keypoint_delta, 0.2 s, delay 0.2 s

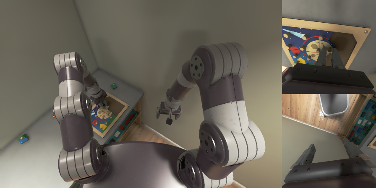R 147 679 305, 0 100 0, -100 0 6, 94. L -263 802 448, 12 99 -9, 61 0 79, 21. Base. Camera 1602, 0 83 56, 100 0 0

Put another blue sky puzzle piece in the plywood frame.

R500500500500500500500500500 L432478487493502524500500487 B500500500
